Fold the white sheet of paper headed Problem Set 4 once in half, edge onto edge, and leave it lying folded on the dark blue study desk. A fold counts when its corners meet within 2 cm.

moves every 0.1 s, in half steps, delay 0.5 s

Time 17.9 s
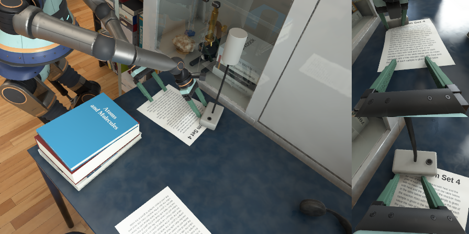C549 R548727451556580479460504409060e452649445 L501727470565554446436500423080e431689567

hold
L500502502
L500506502
L500510502
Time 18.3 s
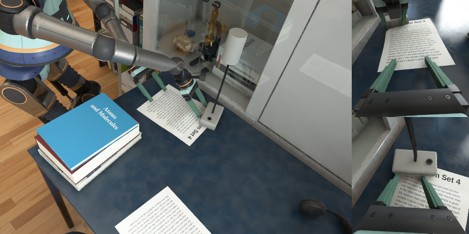C549 R548727451556580479460504409060e452649445 L501727470565554447436500423080e432689567

L493514503
L485516508
L474516512
L465516517
L459518520
L456518524
L454518524
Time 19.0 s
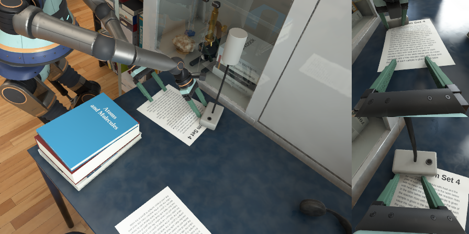C549 R548727451556580479460504409060e452649445 L501727470565553446436500423080e431690568

L456518524
L461518521
L465518517505500505500
L478518513
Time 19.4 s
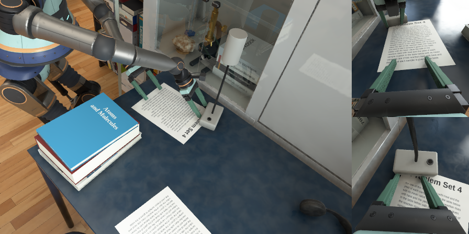C549 R548727451556580479460504409060e452649445 L494727473565552446436500423080e427694573

hold
hold
hold
R504500501500500498500 L497502506
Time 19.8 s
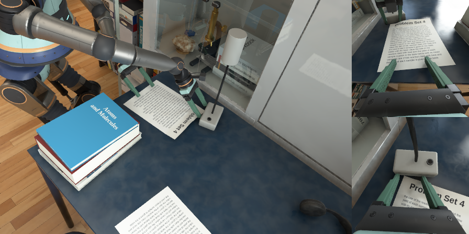C549 R548727451556580479460504409060e452649445 L485727477565552446436499423080e424696578

R510500501499500496500 L497486506
R516500504497500493500 L495470503
R518500505497500493500 L494462501
R520502505497500492500 L489470505
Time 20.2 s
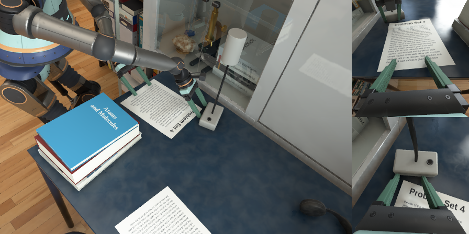C549 R548727451556580479460504409060e452649445 L484727477565553446436500423080e424696579

R520502505497502490500 L485476506
R517500506497500492500 L483482506
R514500504499500494500 L485490504
L492496503
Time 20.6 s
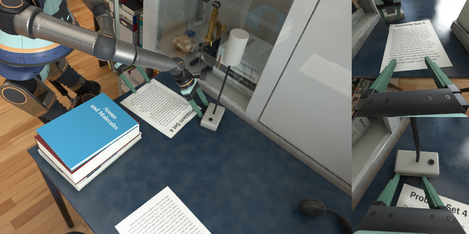C549 R551727452559578478460504409060e453651448 L482722478565555447436500423080e426695580

hold
R502500500
hold
hold
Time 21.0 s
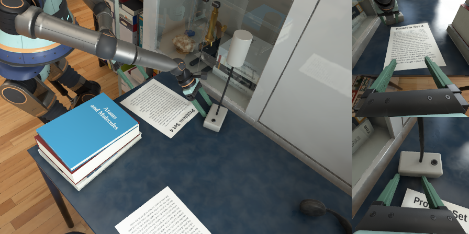C549 R554727453563574476460505409060e452654452 L479718479564555447436500423080e426695581

hold
L500504502e490508501
L494512511498498500500e477516507
L486522524496496499500e461526519
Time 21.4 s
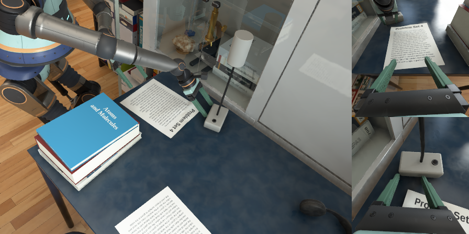C549 R555727453564573476459506409060e452655453 L479718480564555447436500423080e425695581

L482528538494496499500e445532531
L475536547494496499500e428534536
L472540557496494499500e418532539
L467542560498494498500e413528540
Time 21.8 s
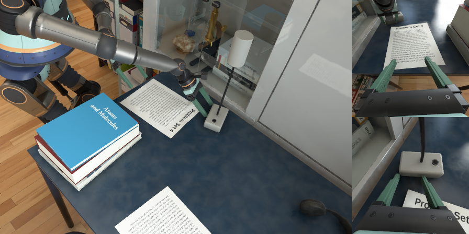C549 R555727453564573476459506409060e452655453 L478719481565555447437500423080e423696582

L467538560501496496500e418520539
L468532554503496496500e429512532
L474524543505496497500e444506524
L484514526e466504513
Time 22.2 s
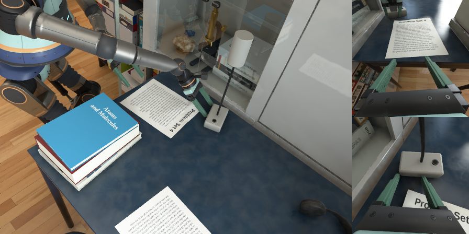C549 R555727453564573476459506409060e452655453 L474726491567553447440497420080e409703589

hold
L500502502
hold
hold
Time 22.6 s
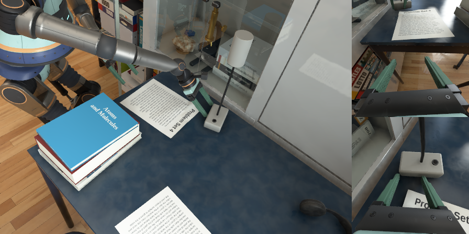C549 R555727453564573476460506409060e452655453 L467733502569552450442499419080e394706597

R483494508497490504465
R461488517497480508500
R450486511497474510500
R447490501496470514500
R447494486496466516500
